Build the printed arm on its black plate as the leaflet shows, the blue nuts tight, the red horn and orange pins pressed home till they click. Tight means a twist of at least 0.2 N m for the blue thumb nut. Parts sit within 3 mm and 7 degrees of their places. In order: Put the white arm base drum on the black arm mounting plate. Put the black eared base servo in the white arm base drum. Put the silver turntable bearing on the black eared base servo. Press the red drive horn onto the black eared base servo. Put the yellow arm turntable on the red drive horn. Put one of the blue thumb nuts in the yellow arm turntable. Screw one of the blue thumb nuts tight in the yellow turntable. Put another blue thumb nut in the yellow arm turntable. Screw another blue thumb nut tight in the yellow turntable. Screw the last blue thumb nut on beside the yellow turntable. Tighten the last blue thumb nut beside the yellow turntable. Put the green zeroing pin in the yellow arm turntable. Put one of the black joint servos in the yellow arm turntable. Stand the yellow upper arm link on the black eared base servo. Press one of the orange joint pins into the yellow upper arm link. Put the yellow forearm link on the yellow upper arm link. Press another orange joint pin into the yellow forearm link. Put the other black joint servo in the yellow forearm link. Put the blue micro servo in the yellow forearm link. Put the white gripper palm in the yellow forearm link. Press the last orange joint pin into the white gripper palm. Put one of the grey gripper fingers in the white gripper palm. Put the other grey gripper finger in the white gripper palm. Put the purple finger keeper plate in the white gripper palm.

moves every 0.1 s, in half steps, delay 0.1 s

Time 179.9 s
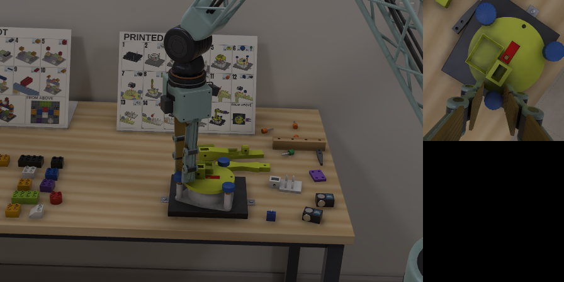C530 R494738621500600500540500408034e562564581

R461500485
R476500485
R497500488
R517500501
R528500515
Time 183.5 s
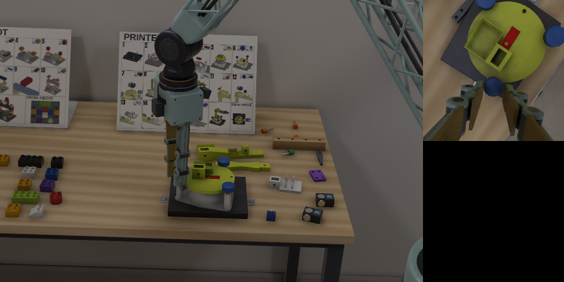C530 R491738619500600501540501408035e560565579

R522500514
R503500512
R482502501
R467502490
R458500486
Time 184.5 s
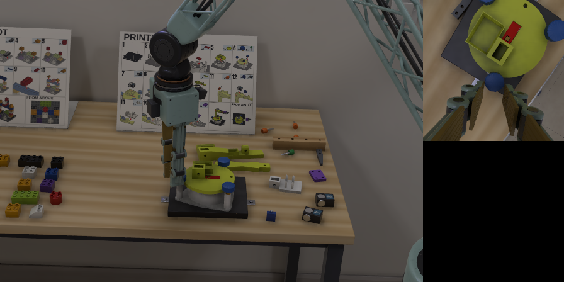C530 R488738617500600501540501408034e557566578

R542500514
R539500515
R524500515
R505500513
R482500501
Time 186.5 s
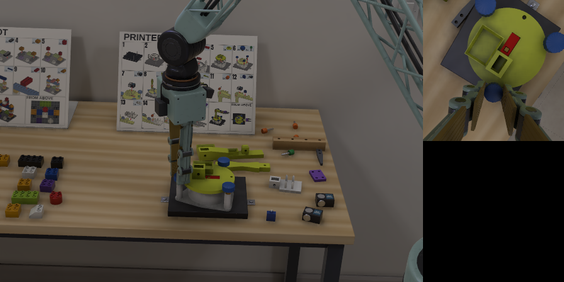C530 R492739619500600501540500408029e560565580

hold
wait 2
R500500500500532500500
R500500500500564500500
R500500500500576500500
R500500500500578500500
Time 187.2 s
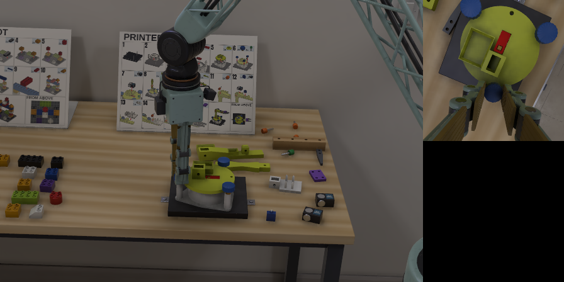C530 R492739620500600501518500402029e560565580

R500500500499578502500
R500500500499574502500
R501500498500548500500
R501500498500520500500
hold
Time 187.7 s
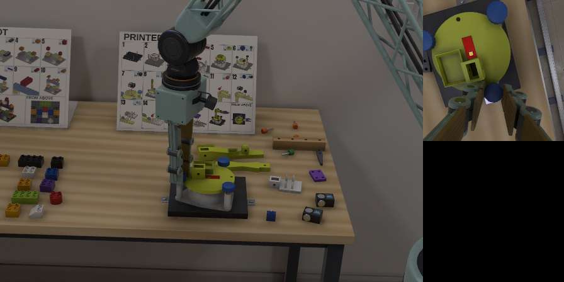C530 R492739620500600500458500409030e560565580

hold
R500500500500502500510
hold
hold
hold
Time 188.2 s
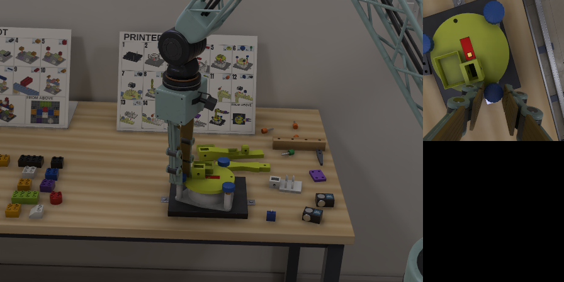C530 R492739620500600500456500410039e560565580

hold
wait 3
R500486500
R500470500
R501448498
R498438499
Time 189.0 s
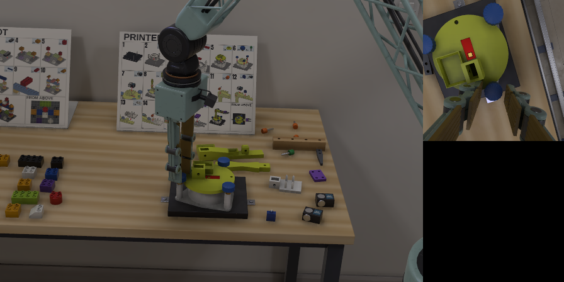C530 R493735619500600501455500411040e562564579

R500446500
R499464502
R499486502
R500496500
R500500500
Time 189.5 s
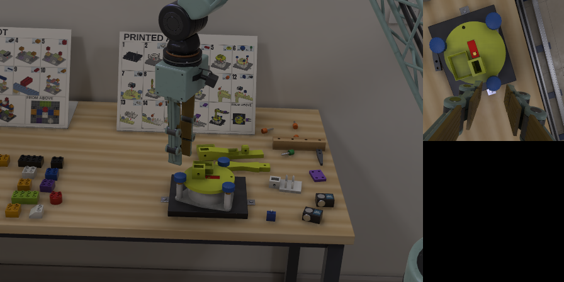C530 R492723620500600501455500411040e568559575

hold
hold
B494500500
B483500500
B471500500
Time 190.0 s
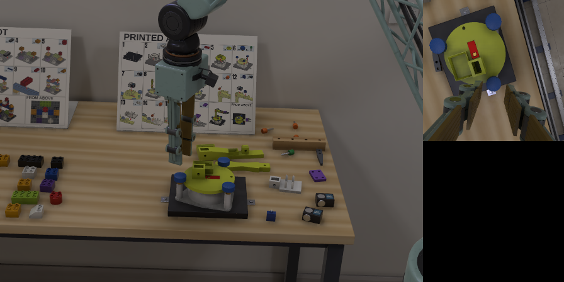C530 R493724619500600500455500411040e568559575

B460500500
B451499501
B445499501
B442500500
B441500500
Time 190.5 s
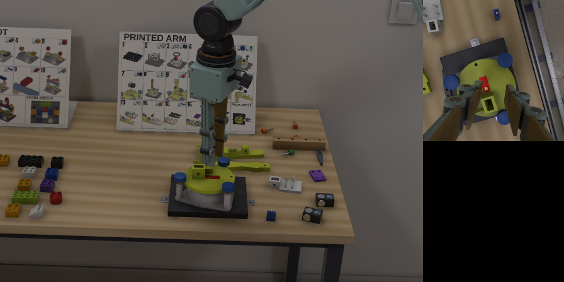C530 R516724619500600500455500410040e591559575

B441500501
B445500501
B451500500
B460500500
B470500500
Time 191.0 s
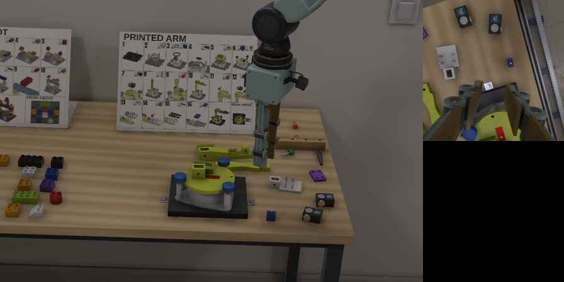C530 R546723618499600501456500410040e622559574

B481500500
B492500500
hold
hold
hold
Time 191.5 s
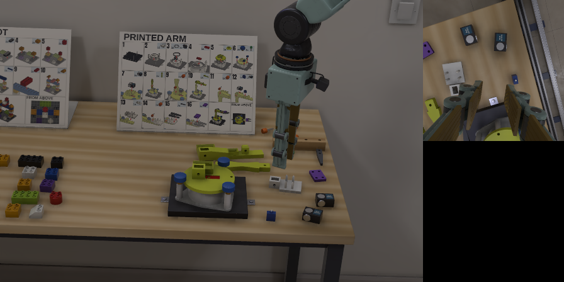C530 R555723618499600500456500410040e631559574

hold
R502486505500498500500
R503476517500494500497
R507490543500484500500
R512516571500472500494
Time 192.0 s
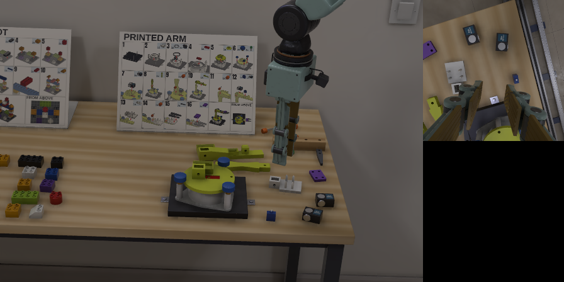C530 R556721619500600501457500409040e632558574

R519534594498464499500
R521538606500458500496
R520544612502456501500
R521542610502458501497
R523542611504458500500
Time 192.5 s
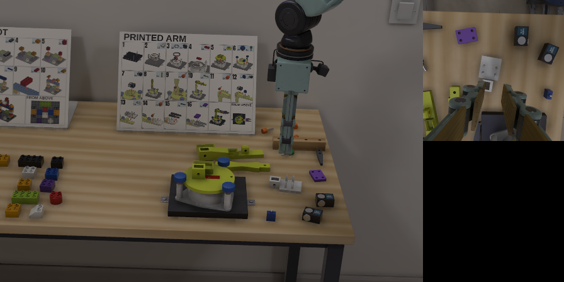C530 R560729644500600499491499400030e630566590

R522544613504456500497
R520544612504456500500
R521544610504458502497
R519546599505462502500
R516550586505468502500
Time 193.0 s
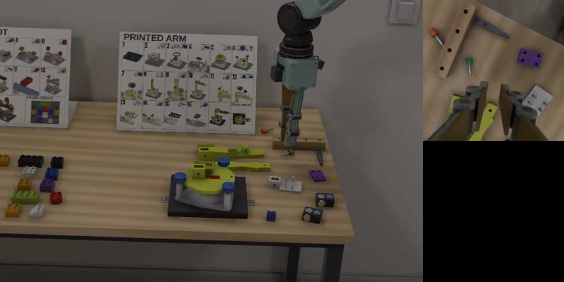C530 R567740674500600497532497405021e628579611

R509548552506480501500
R504540521
R501520503506498501500
R500508500
hold
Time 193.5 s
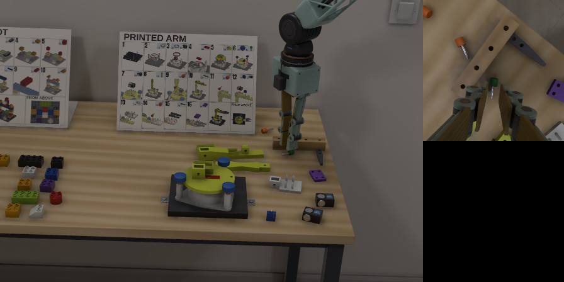C530 R569751686500600499547499412021e627588621

hold
hold
hold
hold
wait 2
R498512499
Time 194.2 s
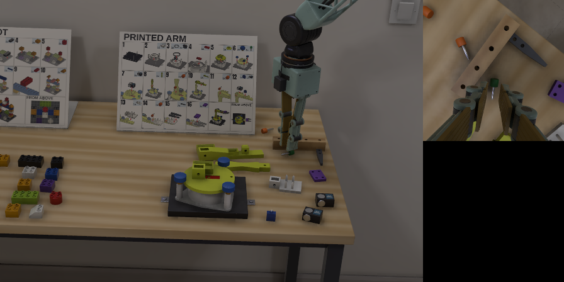C530 R569751686500600500547500412021e627587620

R498526499
R500532500
R500526500
R500514500
hold
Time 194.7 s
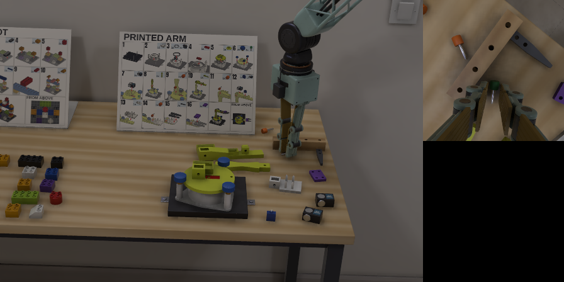C530 R569757686500600500547500412021e625590622

hold
R500500500500500500479
R500500500
hold
hold
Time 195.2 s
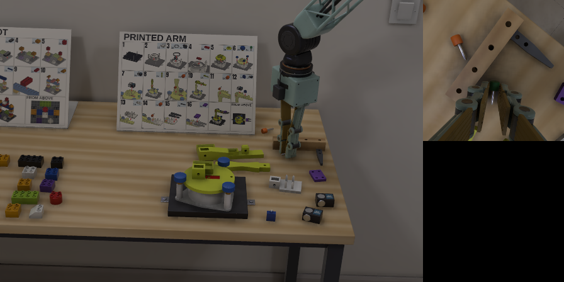C530 R569757686500600500547500412015e625591623

hold
hold
R500484500
R501468498
R500462485
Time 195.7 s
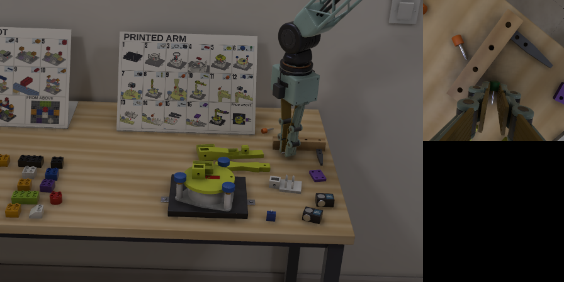C530 R569755686500600500547500412014e625590622

R499472473
R499490469
R499506473
R500524480
R500530491
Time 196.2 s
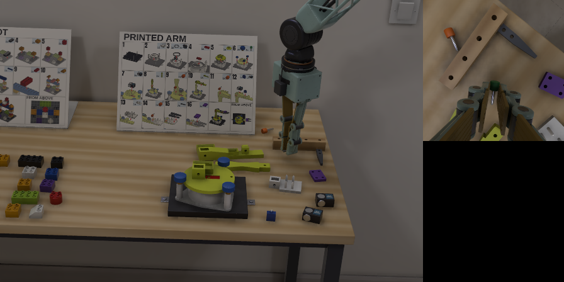C530 R569752680500600500547500412014e626585617

R499528497
R501520498
hold
R500504500
hold
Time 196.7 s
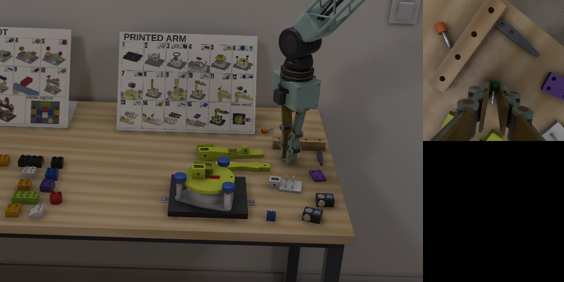C530 R569757679500600500547500412014e624588619

hold
R500500500500500500510
R500500500500500500507
hold
hold
hold
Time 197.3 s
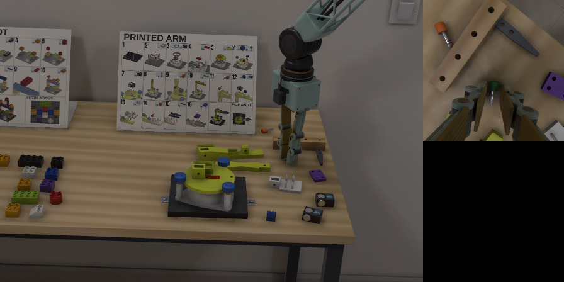C530 R569757679500600500547500412024e624588619

hold
hold
hold
R500484500
R500468500499500502500
R504460502495500511500
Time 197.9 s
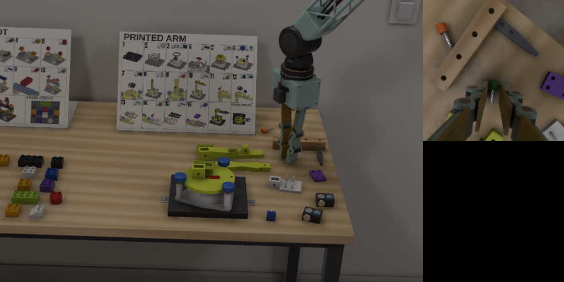C530 R568755679500600500547500412021e625587618

R505462502488500521500
R509470504482500529500
R509478504477500536500
R508486506480500535500
R506490505482500529500
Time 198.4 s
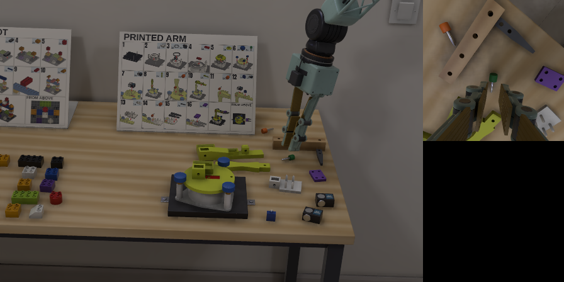C530 R570747679478597488547500412021e637581621

R505494504486500522500
R504498506489500519503
R505496502487500525500
R507498503482500531500
R511502505478500539500
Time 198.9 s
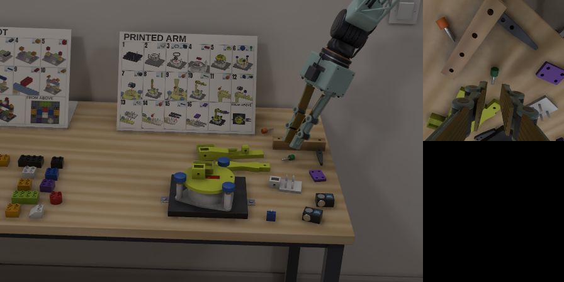C530 R572745680458588478547500412024e646583630

R510510507478500540500
R507518508483500532500
R503526503489500519500
R503520499
hold
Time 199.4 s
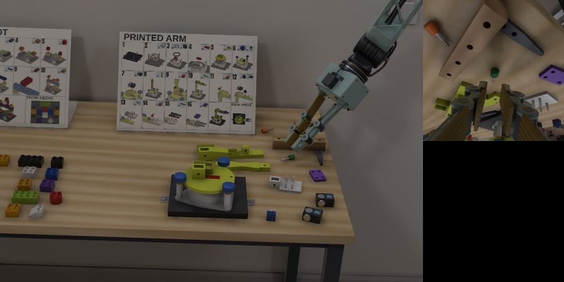C530 R573749681438571467547500412024e655593645

hold
hold
R497514501
R497526503
R497532503
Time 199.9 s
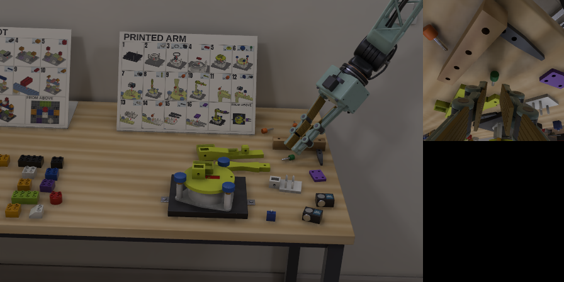C530 R573752682438571467547500412024e655595646

R498526499
R500516500
hold
hold
R500500500500500500476
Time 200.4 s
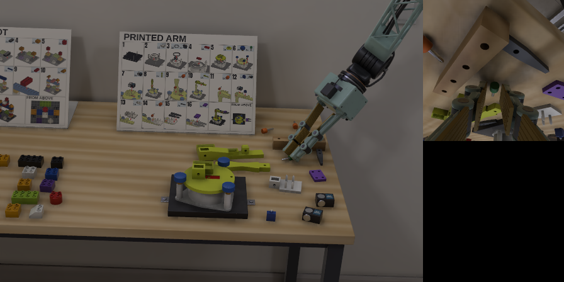C530 R573756682438571467547500412024e653599649

hold
hold
hold
hold
hold
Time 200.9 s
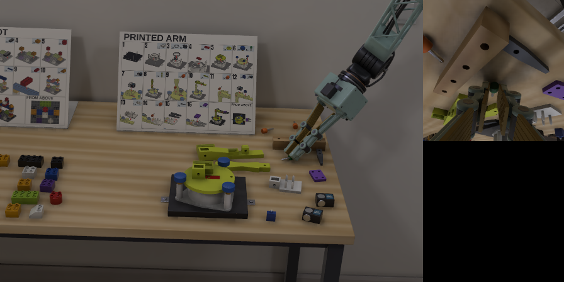C530 R573756682438571467547500412014e653599649

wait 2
R500482500
R497466497496504498500
R489454484484520491500
R476456470472536483500
R468464459461548478500
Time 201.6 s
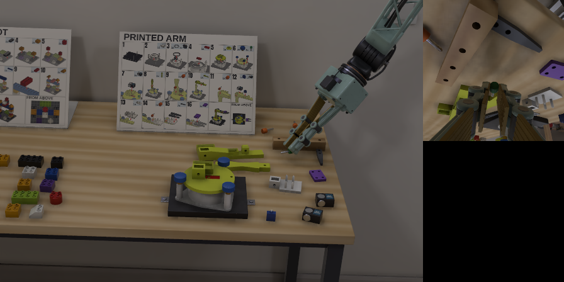C530 R571749680437571468537491408014e654595645

R466474454453556477500
R464480453451558478500
R464480453451560478500
R463482451449560477500
R465480451451560478500
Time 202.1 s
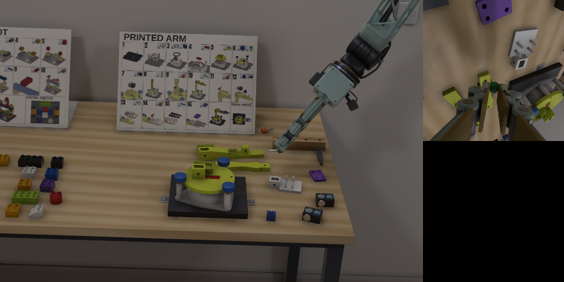C530 R561742667436571471479448417014e649585634

R464480453451560478500
R462480452448560479500
R463480451449560482500
R465480451449560482500
R464478453449560482500
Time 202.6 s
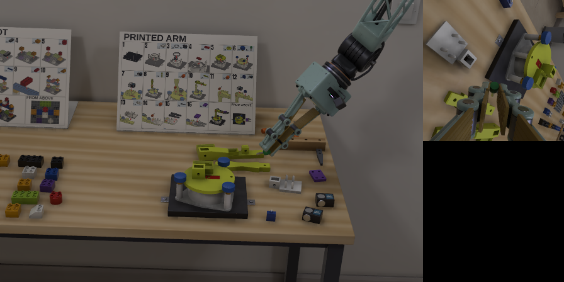C530 R551737654434571475433430476014e644578623

R465480451447558481500
R465480451448560483500
R462480452448560483500
R463480451448560483500
R464480453447560485500
